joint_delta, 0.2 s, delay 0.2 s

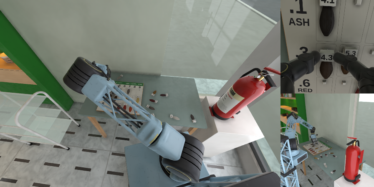R joints -48 63 -39 84 47 50 103, 760 309 59, 0 -1 -100, -34 -94 0, 22, tips 0 -25 175, 30 95 176, 0 21 177, -30 99 175. Torso joints 570. Camera 14 187 916, 61 -14 -78, -23 -97 0

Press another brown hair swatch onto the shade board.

R502501503499504499501485t500513496i500500500m500479492r500500500
